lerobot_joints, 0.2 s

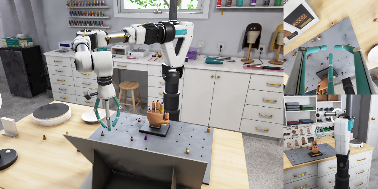R joints 73 89 -77 81 -89 85 7, 420 -603 123, 0 1 -100, -97 25 0, 29, tips 0 -21 199, 18 10 199, -18 10 199. Torso joints 444. Base. Camera 1187 -799 611, -83 39 -40, 42 91 -1
{"j1.pos": 72.9, "j2.pos": 88.6, "j3.pos": -77.5, "j4.pos": 80.9, "j5.pos": -89.2, "j6.pos": 85.1, "j7.pos": 6.7, "grip.pos": 17, "thumb_x.pos": 0.0, "thumb_y.pos": -21.2, "thumb_z.pos": 199.2, "index_x.pos": 17.9, "index_y.pos": 10.3, "index_z.pos": 199.1, "middle_x.pos": -18.0, "middle_y.pos": 10.5, "middle_z.pos": 199.3, "t1.pos": 443.9, "forward.pos": 0.0, "left.pos": 0.0, "turn_left.pos": 0.0}

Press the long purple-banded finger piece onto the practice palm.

{"j1.pos": 70.5, "j2.pos": 85.4, "j3.pos": -78.3, "j4.pos": 68.0, "j5.pos": -88.4, "j6.pos": 81.4, "j7.pos": -3.1, "grip.pos": 17, "thumb_x.pos": 0.0, "thumb_y.pos": -20.9, "thumb_z.pos": 199.2, "index_x.pos": 18.1, "index_y.pos": 10.3, "index_z.pos": 199.0, "middle_x.pos": -17.3, "middle_y.pos": 9.9, "middle_z.pos": 199.3, "t1.pos": 443.9, "forward.pos": 0.0, "left.pos": 0.1, "turn_left.pos": 0.0}
